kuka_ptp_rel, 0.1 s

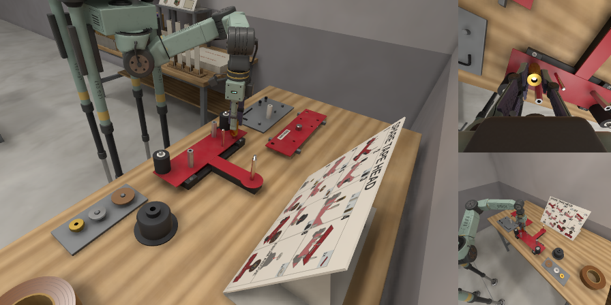R joints -66 110 81 107 68 92 104, 681 76 93, 0 0 -100, 56 -83 0, 22. Torso joints 583. Base. Camera 1178 -444 522, -56 56 -61, 68 73 5

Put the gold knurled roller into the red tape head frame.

PTP_REL {A1 0.04, A2 -0.17, A3 0.23, A4 0.03, A5 0.22, A6 -0.15, A7 0.02}
GRIP(9.9)
